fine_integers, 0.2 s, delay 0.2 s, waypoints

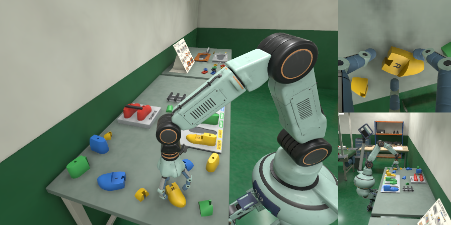R 435 -74 31, -2 9 -100, -12 99 9, 72, tips 0 -44 147, 38 22 146, -38 22 146. Base. Camera 560 292 598, -25 -81 -54, -95 31 -1
43545,-7377,3101,1960,-31224,-1430,7226,0,-4446,14659,3798,2204,14634,-3813,2199,14639,0,0,0

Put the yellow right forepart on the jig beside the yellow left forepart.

43548,-7425,2061,1902,-31287,-1376,7261,0,-4378,14660,3823,2228,14638,-3778,2228,14645,-1,25,0
